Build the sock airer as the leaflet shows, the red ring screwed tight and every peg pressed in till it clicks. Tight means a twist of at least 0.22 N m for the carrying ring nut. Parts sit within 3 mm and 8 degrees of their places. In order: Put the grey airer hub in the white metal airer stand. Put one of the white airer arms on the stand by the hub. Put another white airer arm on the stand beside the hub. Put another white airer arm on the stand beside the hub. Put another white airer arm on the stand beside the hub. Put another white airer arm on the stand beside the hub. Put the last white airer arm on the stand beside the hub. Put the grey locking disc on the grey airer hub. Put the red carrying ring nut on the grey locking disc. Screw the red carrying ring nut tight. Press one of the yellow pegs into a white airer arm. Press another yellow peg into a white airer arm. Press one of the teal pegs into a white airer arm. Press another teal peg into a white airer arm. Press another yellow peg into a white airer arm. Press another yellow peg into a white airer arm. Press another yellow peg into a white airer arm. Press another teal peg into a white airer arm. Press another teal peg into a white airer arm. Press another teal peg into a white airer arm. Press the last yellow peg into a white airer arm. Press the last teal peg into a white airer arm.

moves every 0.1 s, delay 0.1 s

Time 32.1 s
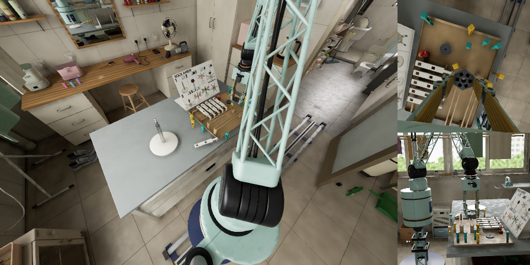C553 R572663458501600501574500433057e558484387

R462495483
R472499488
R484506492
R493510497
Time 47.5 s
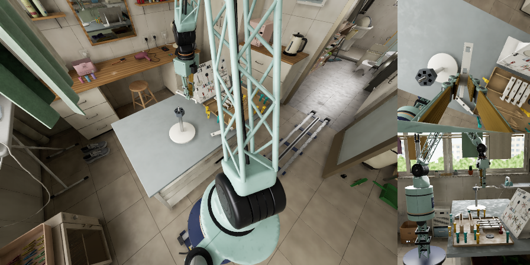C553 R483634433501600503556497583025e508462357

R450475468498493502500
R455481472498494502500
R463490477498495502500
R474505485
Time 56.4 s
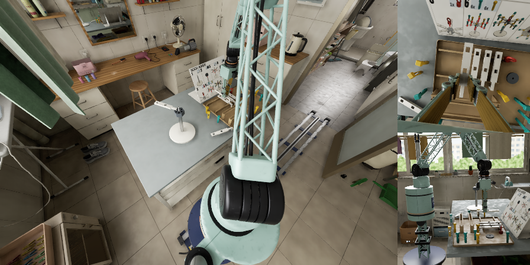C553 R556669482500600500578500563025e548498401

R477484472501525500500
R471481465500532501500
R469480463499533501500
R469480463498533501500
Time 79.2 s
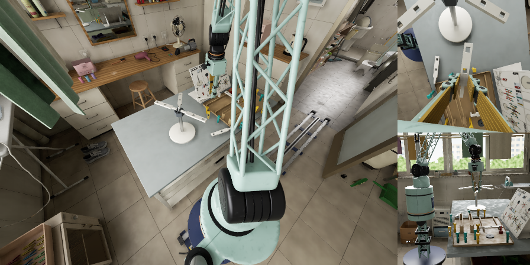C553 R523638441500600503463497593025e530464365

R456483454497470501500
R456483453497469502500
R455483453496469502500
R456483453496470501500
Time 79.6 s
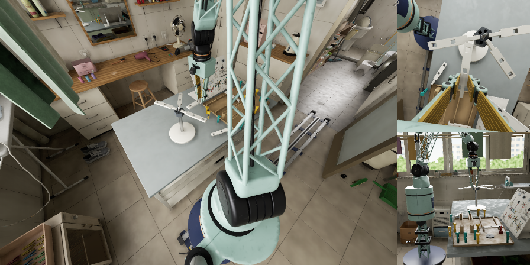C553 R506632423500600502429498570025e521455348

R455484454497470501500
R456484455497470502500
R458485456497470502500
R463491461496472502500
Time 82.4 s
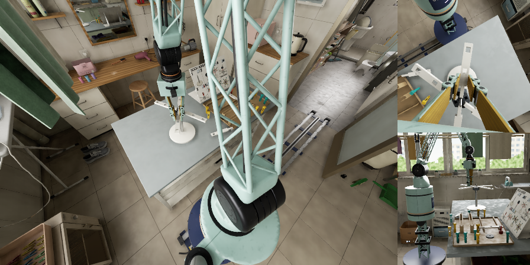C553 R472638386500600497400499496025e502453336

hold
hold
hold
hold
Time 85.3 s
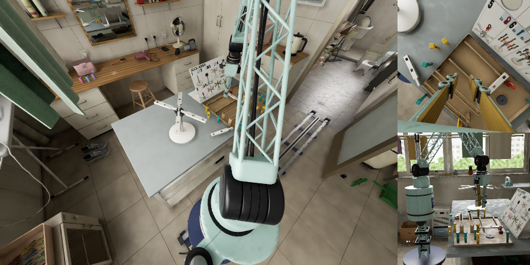C553 R556660475498600497527503596037e550493397

R543520545502527498500
R541521543502526498500
R534524534503522498500
R525526525503516498500
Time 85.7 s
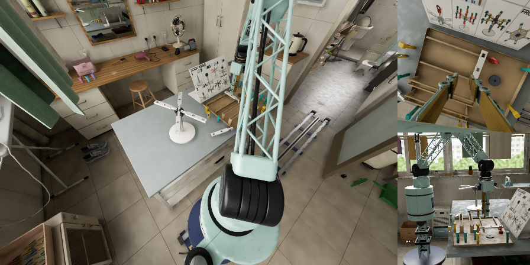C553 R575668494498600497563503577037e561511409

R513524514503509498500
R504520506
R500512501
hold
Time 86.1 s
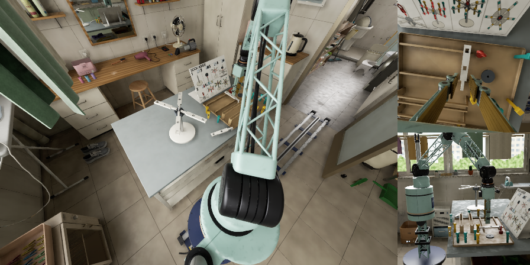C553 R584679504499600498578502562037e566522415

hold
hold
hold
R500507500
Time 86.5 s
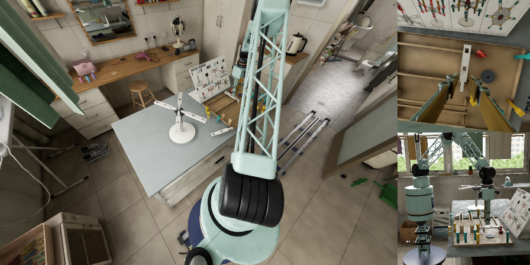C553 R584680504500600500578500563037e565521414

R499513500
R499516501500499500500
R499513500
R500512500
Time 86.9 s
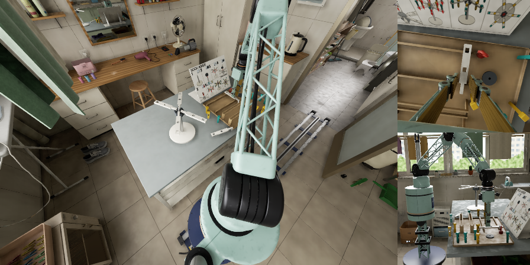C553 R583684504500600500577500563037e565524416

R500511500
R500506500
hold
hold
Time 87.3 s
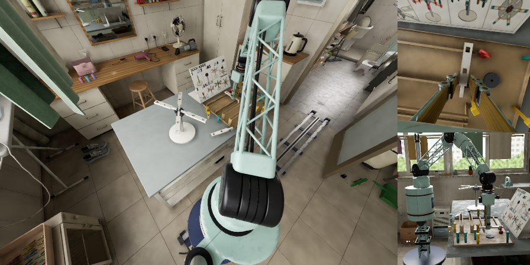C553 R583689504500600499577500563037e566527417

R500500500501500500463
hold
hold
hold
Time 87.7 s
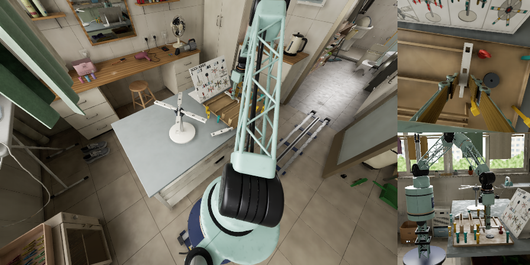C553 R583689504500600501577500563037e566526417

hold
hold
hold
hold
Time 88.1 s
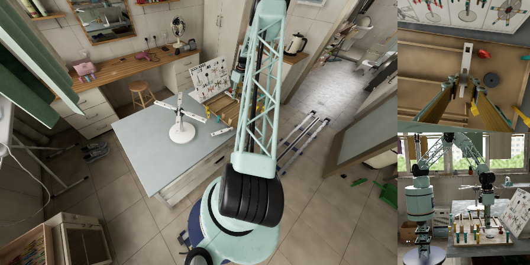C553 R583689504500600501577500563025e566526417

hold
hold
R500487500
R500474500
R500462500
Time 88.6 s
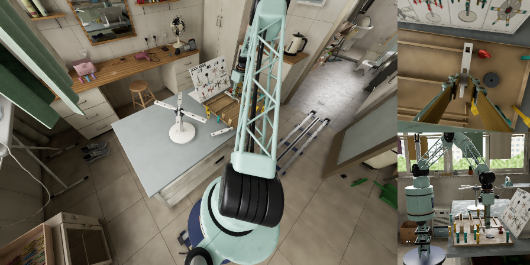C553 R583687504500600501577500563025e565525416

R500461501
R500468500
R500479500
R500492500
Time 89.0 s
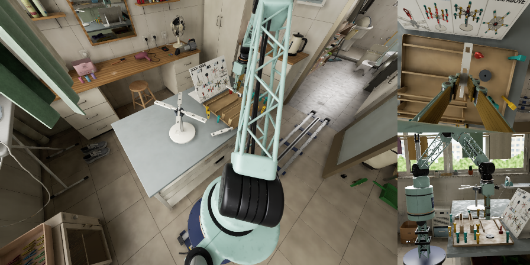C553 R583672504500600501577499563025e564515411

R500497500
hold
hold
R498487499
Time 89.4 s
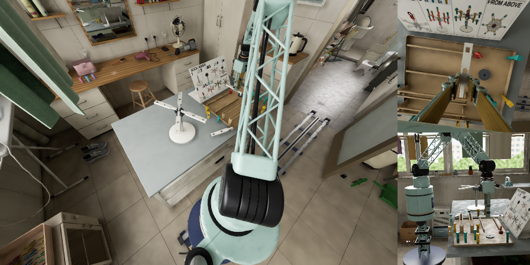C553 R583668504500600500577500563025e564514410

R494474495500499500500
R482469485500495500500
R470474475499490500500
R459479466498486500500
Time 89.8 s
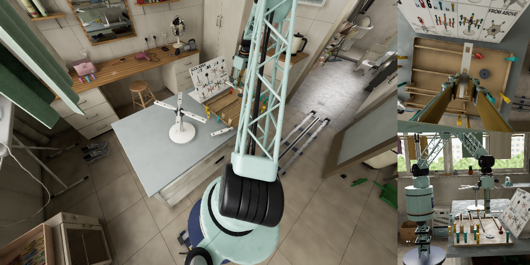C553 R580660501500600502575499566025e561506406

R453481461498484500500
R450484459498484501500
R449484458498484501500
R450485458497484501500
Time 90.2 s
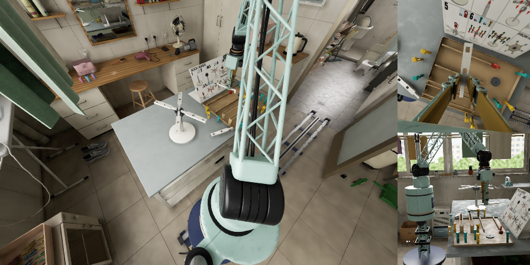C553 R560651484501600503558498581025e550489394

R449485458497484502500
R450485458497484502500
R450484458497484502500
R449485459497484501500
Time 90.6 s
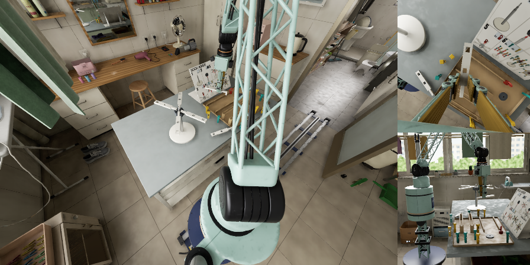C553 R538644465501600503536497593025e537476381

R449485458497484501500
R449484458497483502500
R450484459497483502500
R450485459497484502500
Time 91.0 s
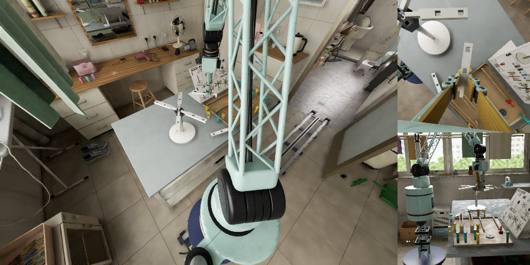C553 R516637447501600502512498599025e525465366

R449485458497484502500
R450485458497484502500
R450485459497484502500
R449485459497484502500
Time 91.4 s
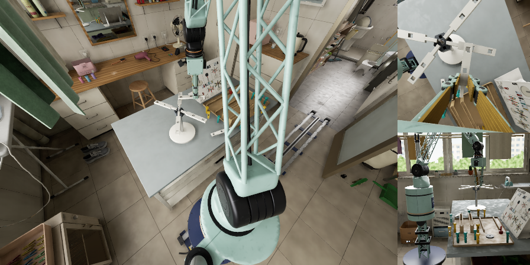C553 R496632430500600501490499599025e515458352

R449484458497484502500
R449484459498484502500
R451486460498484502500
R457493465497485502500
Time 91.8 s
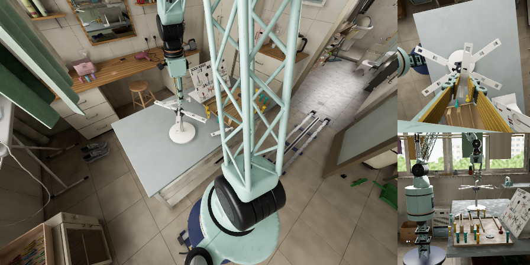C553 R471624409501600501463500593025e506452337

R465501472497487502500
R477511482497492502500
R487519489
R494522496498499502500
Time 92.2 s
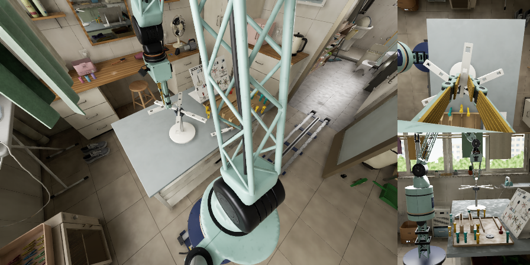C553 R457623397501600500447500585025e499451331

R497519500
R499510501
R500503500
hold
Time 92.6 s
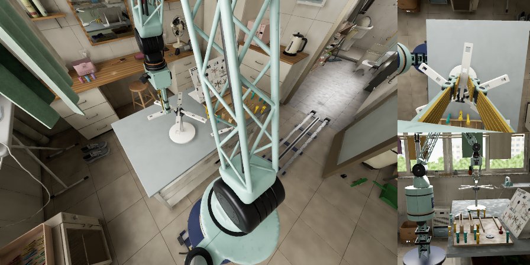C553 R455631395499600498446502584025e496454336

hold
hold
R500504499501500500500
R501508499502501500500
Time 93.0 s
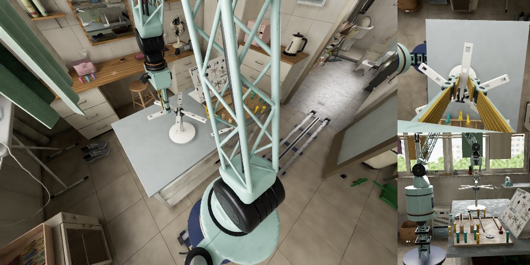C553 R455631395499600498446501584025e496454336

R501511499
R500510500
R500511500
R500512500
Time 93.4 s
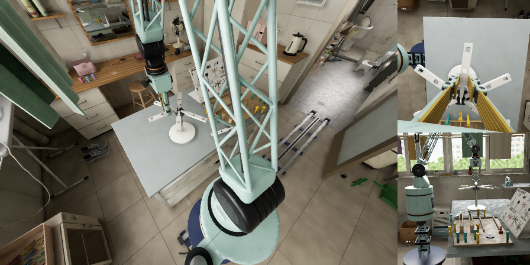C553 R455635395499600500446500584025e494455337

R500508500
hold
hold
hold
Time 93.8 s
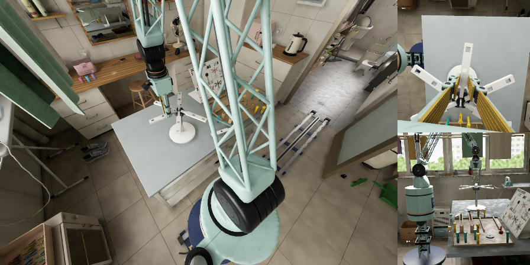C553 R455639395500600500447500585025e493457340

R500500500500500500514
R500501500500500500512
hold
hold
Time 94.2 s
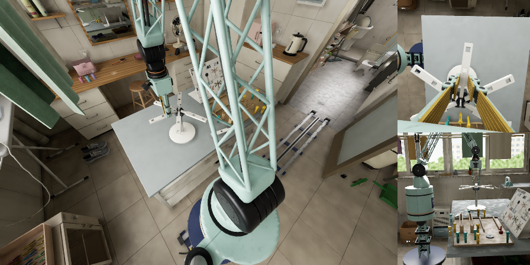C553 R455639395499600500447500585027e493457340

hold
hold
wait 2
R502486500
R505473501
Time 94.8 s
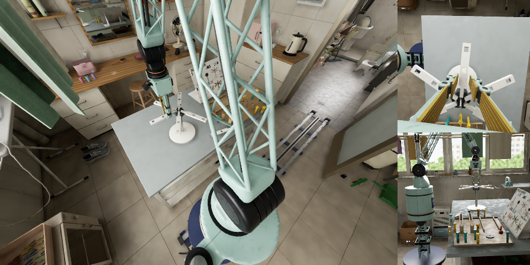C553 R455639395499600500447500585037e493457340

R517465502500500501500
R529468505499501502500
R546478506498503502500
R557489507498504502500
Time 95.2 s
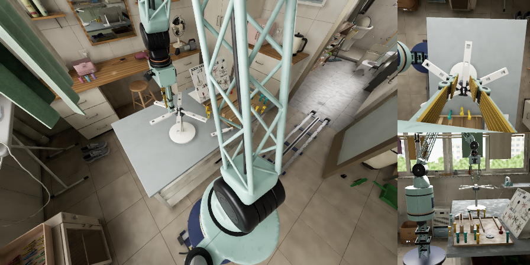C553 R462626396497600500447499585037e503450331

R560498509498504502500
R559501508498503501500
R558507507498503500500
R558514508498504500500
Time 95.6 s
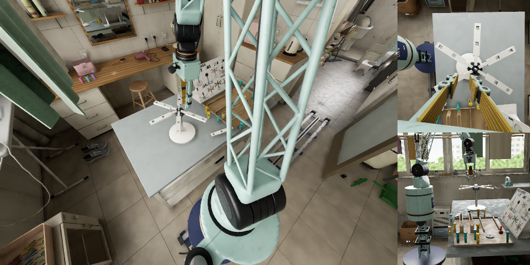C553 R487623400492600497452498587037e518448330

R557522508498504501500
R556531507498504501500
R554539507499504500500
R550545507499504500500
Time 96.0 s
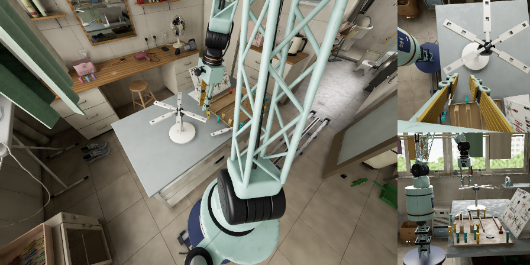C553 R509630403487599495456499590037e530451341

R547548506499504500500
R547550505500504500500
R546549505500504500500
R546549505500504500500
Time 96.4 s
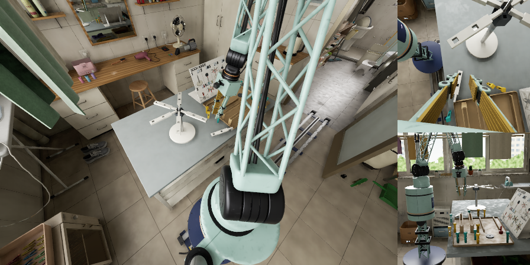C553 R533652406481598493462499593037e544463362

R542548505500503500500
R534546504500503499500
R523539503501502499500
R511530501501501498500
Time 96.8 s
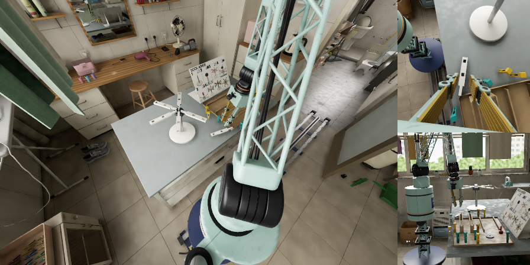C553 R551673409477597492467500594037e561478381

R504518500
R500508500
hold
hold
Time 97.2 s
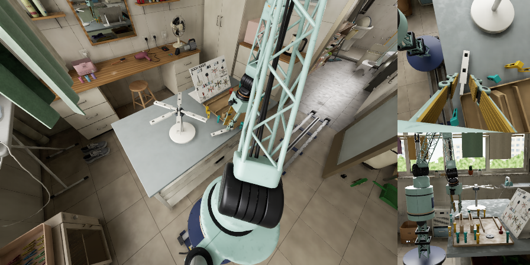C553 R554682409478597493468500595037e565485387

hold
hold
R499508500
R499516499500499500500
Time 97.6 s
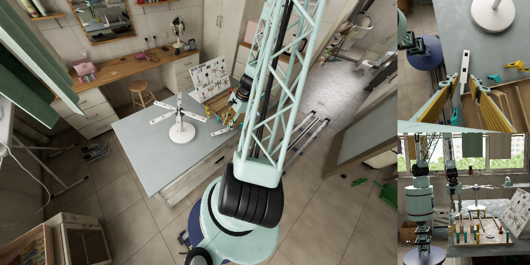C553 R554682409479598493468500595037e565485387

R500520500
R500518500
R500515500
R500511500
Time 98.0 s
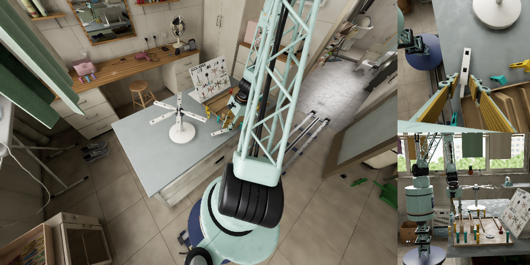C553 R554689409479597493467500594037e566491393

R500505500
hold
R500500500
R500500500500500500463
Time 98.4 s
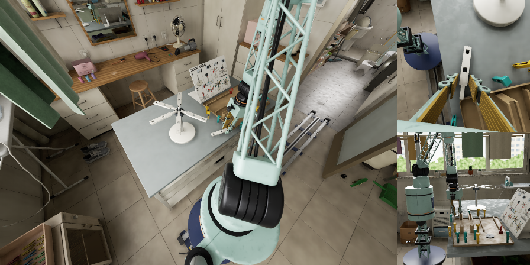C553 R554693409479597493467500594037e566494395

hold
hold
hold
hold
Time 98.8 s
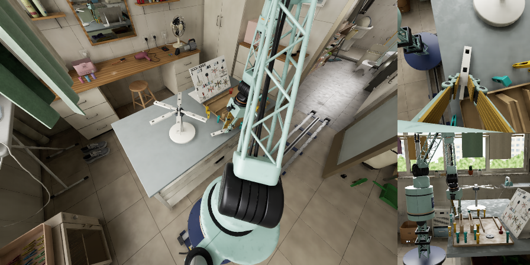C553 R554693409479597493467500594025e566494395

hold
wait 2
R500487500
R500472500
R500460499
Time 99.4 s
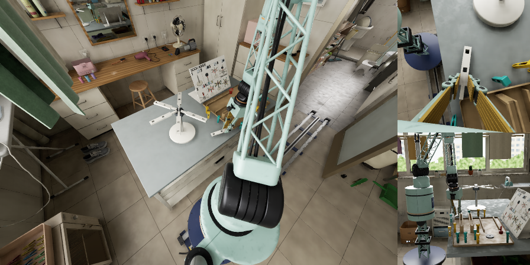C553 R553691409479597493467500594025e566492393

R500457500
R500464500
R500477500
R500490501
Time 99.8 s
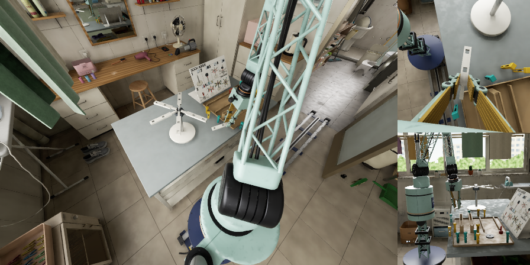C553 R554675409479598494467499594025e562478380

hold
hold
hold
R499488500
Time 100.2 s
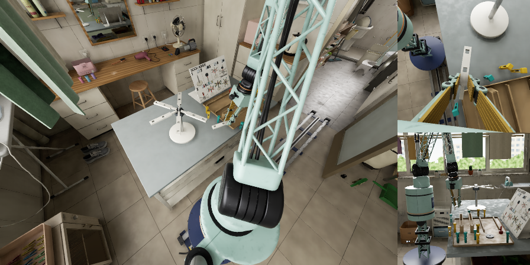C553 R554670409479597493467500594025e562476378

R497475500501502500500
R491466500500511501500
R485466501499521501500
R480468502499529502500
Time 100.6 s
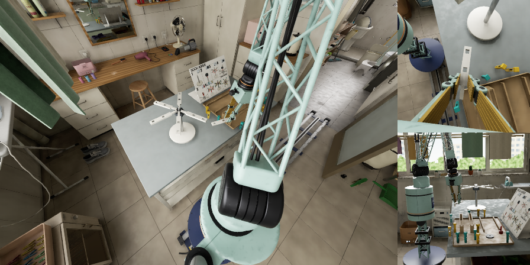C553 R553663409479598495470499595025e559469370

R476471503500534502500
R475472503500535503500
R475472503501535503500
R476473502501534503500
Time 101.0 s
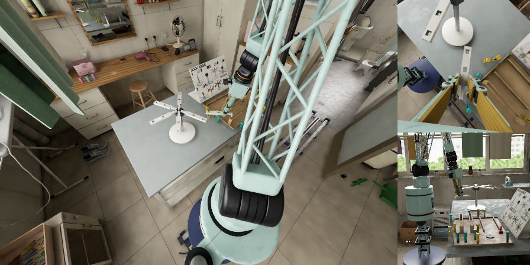C553 R542648410478597506524499597025e552459355

R477474502501533503500
R480477503501529502500
R482481502501524502500
R484483503500522502500
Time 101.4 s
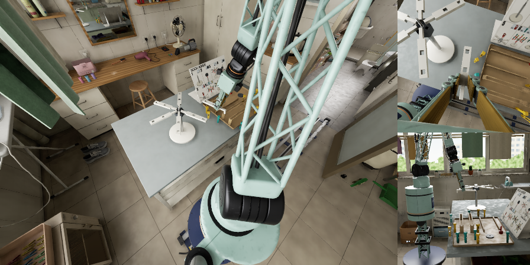C553 R532636411482597519568499573025e542451340

R486486502500519502500
R487489501501516501500
R488490502501516501500
R488491501500514501500
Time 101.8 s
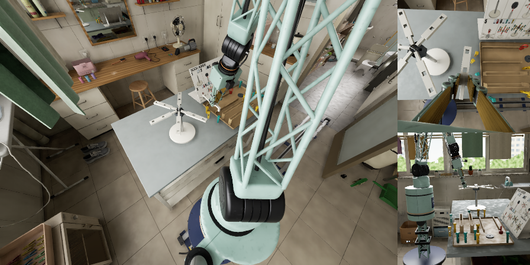C553 R525630411487596524587499549025e536447332

R489493501500512501500
R490494502501512501500
R491494501501511500500
R491495500500511500500
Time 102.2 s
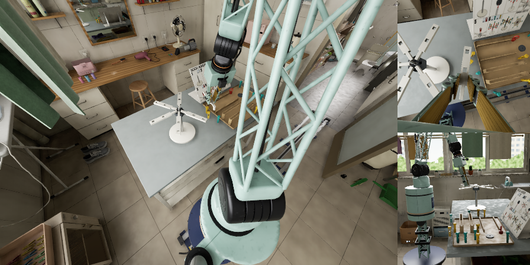C553 R521627412492596527595500530025e532446327

R490496501500511500500
R490497501500511501500
R490497500500511501500
R490497501501511500500
